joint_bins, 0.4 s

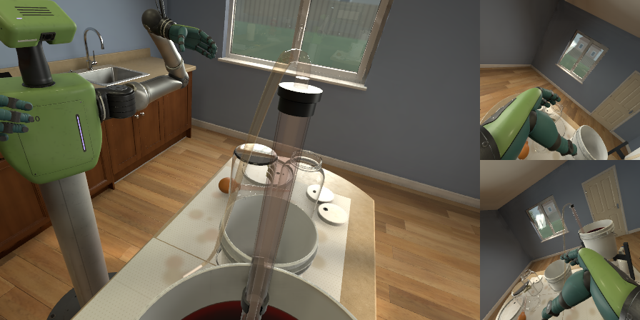R joints 71 39 -15 111 90 -76 72, 471 -113 507, -7 91 -40, 97 16 19, 96, tips 15 -12 123, 21 106 124, 4 106 125, -13 107 122, -28 104 102. L joints 89 111 -11 133 93 -92 118, 265 411 543, 88 -29 -36, -33 -94 -4, 91, tips 15 6 124, 21 -99 125, 4 -101 125, -13 -101 122, -28 -100 104. Camera 1005 -149 689, -57 64 -51, 70 71 11

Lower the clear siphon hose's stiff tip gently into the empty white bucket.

128 128 128 128 128 128 128 255 128 128 128 128 128 128 128 128 128 128 128 128 128 128 128 58 111 163 137 109 138 152 149 128 117 128 128 139 128 128 139 128 128 139 128 129 135 130
